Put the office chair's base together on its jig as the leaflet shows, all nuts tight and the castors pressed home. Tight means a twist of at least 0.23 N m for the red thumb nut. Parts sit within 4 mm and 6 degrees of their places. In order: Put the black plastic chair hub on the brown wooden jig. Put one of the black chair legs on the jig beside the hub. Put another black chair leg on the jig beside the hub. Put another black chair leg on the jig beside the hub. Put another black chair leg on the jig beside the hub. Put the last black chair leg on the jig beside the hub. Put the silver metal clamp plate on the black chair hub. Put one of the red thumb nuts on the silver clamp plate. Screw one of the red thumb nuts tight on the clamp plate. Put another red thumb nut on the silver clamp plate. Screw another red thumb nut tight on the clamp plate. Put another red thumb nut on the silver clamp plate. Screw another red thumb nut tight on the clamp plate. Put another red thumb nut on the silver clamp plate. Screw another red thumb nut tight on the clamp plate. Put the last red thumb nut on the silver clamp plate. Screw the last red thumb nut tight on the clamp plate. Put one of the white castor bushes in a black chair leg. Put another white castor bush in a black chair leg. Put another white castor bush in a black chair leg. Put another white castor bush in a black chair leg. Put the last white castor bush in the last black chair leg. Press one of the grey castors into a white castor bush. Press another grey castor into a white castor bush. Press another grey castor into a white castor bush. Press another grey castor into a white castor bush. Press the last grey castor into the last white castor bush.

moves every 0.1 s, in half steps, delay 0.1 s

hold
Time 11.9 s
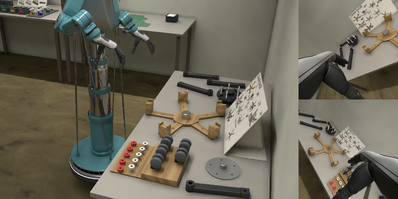C526 R458630608500600500600500501096t515488623i523605624m506606625e400601663 L492662740500600500400500499096t515512623i521394624m504394625e434613805

hold
Ri501500500
Ri502500500m501500500
Rm502500500
hold
hold
Ri501500500
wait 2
R511498514 L507492513500504500500
R528494539500498500500 L517478535500508500500
R549490562 L527462558500514500500t500497501i500502501m500501500
R565488575500496500500i500498501 L534450573500520500500t500493502i500505501m500503500
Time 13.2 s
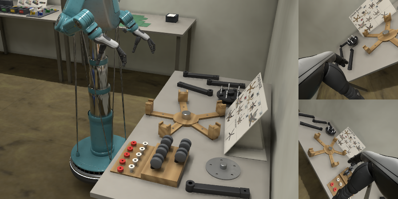C526 R460629611500600500600500502096t515488623i524605624m506606625e400602664 L494660743500600500400500501096t515512623i521394624m504394625e435613809

R579488581t500501500i500497501m500499500 L539436584500526500500t500495501m500505500
R589488583500496500500t500508502i500493502m500496501e545522520 L544422591500532500500i500503501m500501500e545476605
R599488583500494500500t500502501i500497501m500497500e558522513 L547414595500536502500t500488502i500509501m500505500e556464609
R609490579502492500500t500504501i500497500m500496500e568520505 L548408593500538502500t500498500i500503500m500503500e557452607
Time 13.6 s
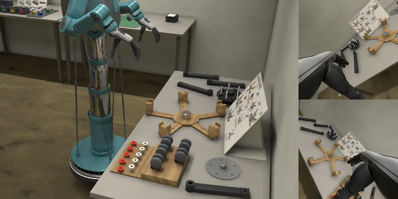C526 R474627626500600500600500504096t515489623i524603625m506606625e406606669 L501649758500600500401500517093t515506625i521399625m504398625e441611828

R616490572502494498500t500505500i500498499m500496499 L546406589500538500500t500497499i500502499m500508500
R618488565500494498500i500497499m500495500 L542406590500540500500i500501499
R618488561500494500500t500504500i500497500m501495500 L540408590500542502500t500494499i500508499m500510500
R615488559500492500500t500504500i500495500m501494500e598500502 L540408592500542502500i500505500m500505500
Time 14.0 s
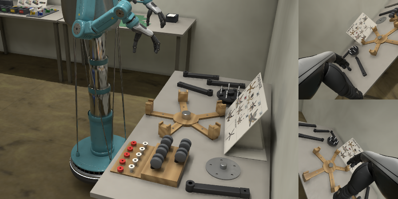C526 R500625644500600500600500509086t515497625i524597625m506599625e422610669 L511627779501600500412500547081t515501624i521405625m504405625e451599850

R618490561502492498500t500505500i500495500m500495500 L542410592500542502500t500494500i500505500m500505500
R620490561502492498500t500505500i500496500m500495500 L542412590498542502500t500494500i500506500m500505500
R620490561500494498500t500504500i500495500m500495500 L544412591498540502500i500505500m500505500
R619490559500494498500t500504500i500495500m500495500 L544410593498538500500t500494500i500504500m500502500
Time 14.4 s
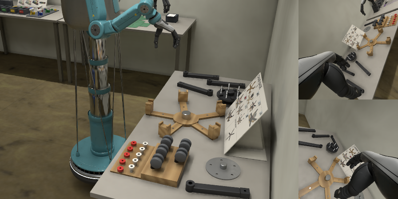C526 R522623655499600500599501514076t515501625i524592625m506593625e443609670 L518610796500600501428500569069t515495624i521411625m504411625e457580867

R612486566500492498500t500504500i500496500m500495500 L545412595500538500500t500484499i500509500m500505499
R605482578500492498500t500504500i500495500m500495500 L545416597500538500500t499500500i500501500m500501500
R565480593502494498500t500504500m500495500e553480520 L546424593500534500500t500504500i500498500
R512478608502494498500t500504500i500498500m500498500e511496506 L544436589500530500500
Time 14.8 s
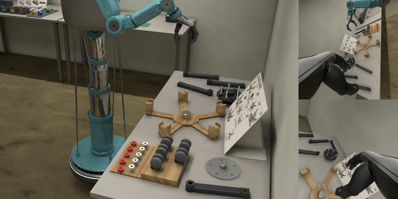C526 R549619670499600499598501519065t515507625i524586625m506586625e464602674 L529589819500600500453500588050t515483624i521420625m504417625e462568872

R456480610502492498500t500513499i500494500m500494499e475516509 L538450582500524502500
R420482601502492500500t500501500i500499500m500499500e453524501 L533464577502520502500i500499500
R405488598502494500500e448526506 L525480554502512500500
R409490601500494502500e457522508 L513494524
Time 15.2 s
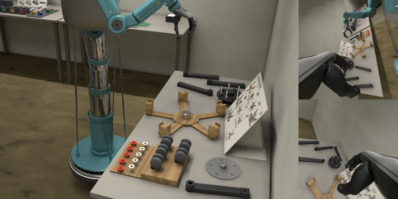C526 R544615693501600499597500524051t515515624i524581626m506581625e461604675 L538578837500600499471501596059t515490624i521416625m504415625e471560870

R437490606502494502500t500498500e486508511
R474488607i500501500e523494514
R509490600502496502500e548482517
R533494585500496502500e560472515
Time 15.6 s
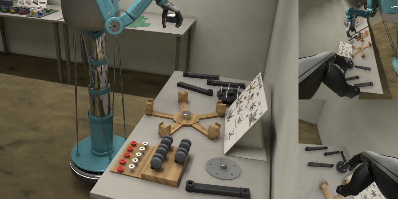C526 R531612715501600500596499527057t515510624i524583625m506583625e458606677 L539577840500600500472500596060t515490624i521416625m504415625e472558869

R531498555e546476507
R515500524
hold
hold
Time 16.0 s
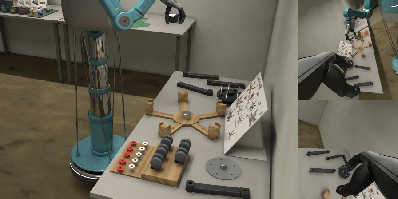C526 R536612727500600499596500529058t515510624i524583625m506583625e467602680 L539577840500600500472500596060t515490624i521416625m504415625e472558869

hold
B502502496
B509507487
B518513473
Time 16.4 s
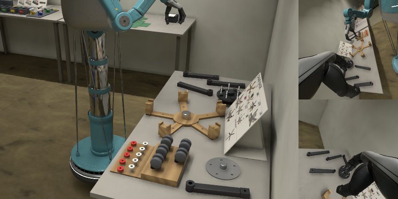C526 R536611727500600500596500529058t515510624i524583625m506583625e467602680 L540577839500600500473500596060t515490624i521416625m504415625e473558869

B527519460
B535524449
B541529440
B546532433
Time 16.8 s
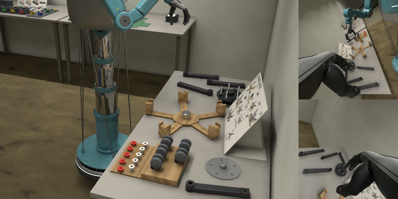C526 R542611723500600500598500520058t515510624i524583625m506583625e469602683 L556577834500600500482500598060t515490624i521416625m504415625e497558870

B549533428
L502500500 B551533426
B550533427
B548532430
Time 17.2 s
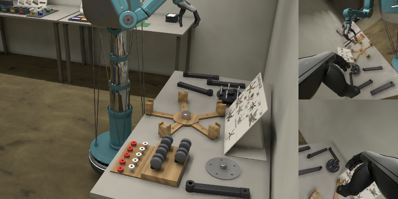C526 R556611710500600500600500496058t515510624i524583625m506583625e475602688 L596577816500600500505500600060t515490624i521416625m504415625e543558865

B544530434
B539527442
B532523452
B525517463
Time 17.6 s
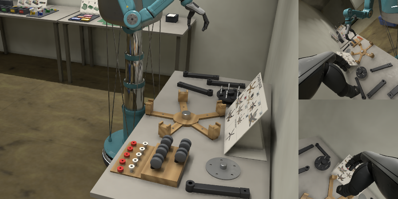C526 R565612698500600500598500478058t515510624i524583625m506583625e481602692 L623577795500600500524500597060t515490624i521416625m504415625e583558851

B516511476
B507505489
hold
hold
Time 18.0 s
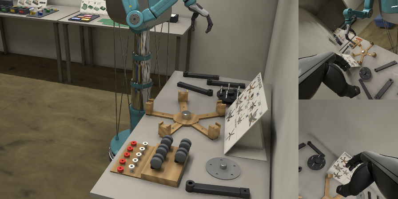C526 R569612691500600500595500468058t515510624i524583625m506583625e484602693 L636577781500600500533500594060t515490624i521416625m504415625e598558844

hold
hold
hold
hold
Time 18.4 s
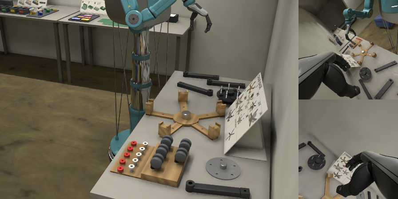C526 R567611691500600500595500468058t515510624i524583625m506583625e484602693 L635577781500600500533500594060t515490624i521416625m504415625e598558844

hold
hold
R500504500 L500504500
R502510500e500510500 L502510500e500512498
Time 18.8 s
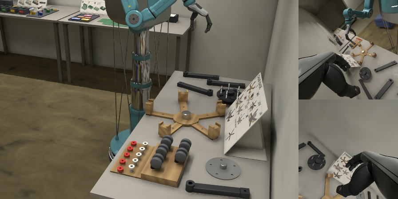C526 R568611691500600500595500468058t515510624i524583625m506583625e484602693 L635577781500600500533500594060t515490624i521416625m504415625e598558844

R500516500e502518500 L500516500e501522496
R500522500e502526502 L500524500e501530496
R500528500e500532502 L500530500e501534496
R500538500e500538500 L500538500e501542496
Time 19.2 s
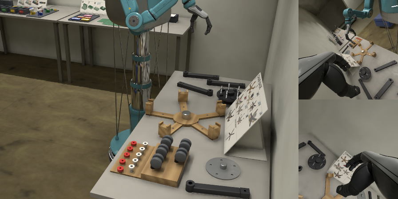C526 R568615691500600500595500468058t515510624i524583625m506583625e484605693 L636580781500600500533500594060t515490624i521416625m504415625e598562843

R500544500e500544500 L500544500e500546498
R500550500e498546500 L500550500e500550500
R500554500e496548503 L500552500e500550500
R500550500e498546500 L500550500e500550498
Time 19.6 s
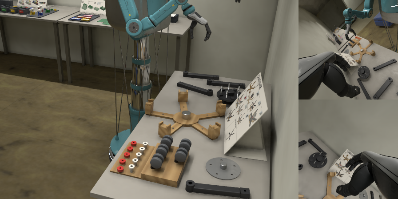C526 R568623691500600500595500468058t515510624i524583625m506583625e484614693 L636588781500600500533500594060t515490624i521416625m504415625e598572843

R500546500e500544500 L500546500e500548498
R500544500e500544500 L500544500e502546500
R500544500e500544500 L500542500e502544500
R500540500e502542500 L500540500e502544500
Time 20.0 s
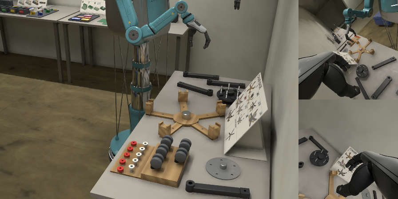C526 R568634691500600500595500468058t515510624i524583625m506583625e483624693 L636600781500600500533500594060t515490624i521416625m504415625e598582843

R500540500e502542500 L500542500e502544500
R500540500e502544500 L500542500e502544500
R500544500e502544500 L500542500e502544500
R500542500e502544500 L500542500e504544499
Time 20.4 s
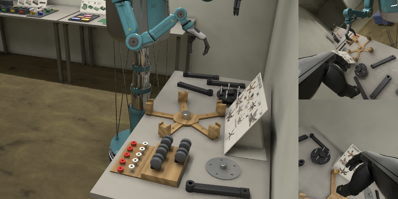C526 R568643691500600500595500468058t515510624i524583625m506583625e484633693 L636609781500600500533500594060t515490624i521416625m504415625e598592843

R500540500e504544499 L500542500e504544499
R500544500e504544499 L500544500e504546499
R500544500e502544498 L500542500e504546499
R500542500e504544497 L500542500e504544499
